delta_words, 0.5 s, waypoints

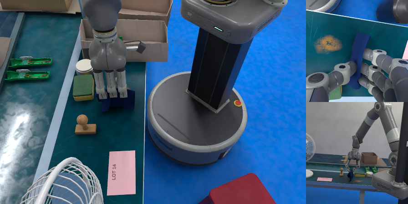R -114 560 492, 1 99 -12, 10 -12 -99, 0, tips 0 -12 175, 30 15 178, 0 11 178, -30 15 178. Camera 653, 1 79 62, 100 -1 0

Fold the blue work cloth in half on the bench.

R right 1 up 14 near 7 tipaway 2 close 1t500504498i500500500m500495498r500500500
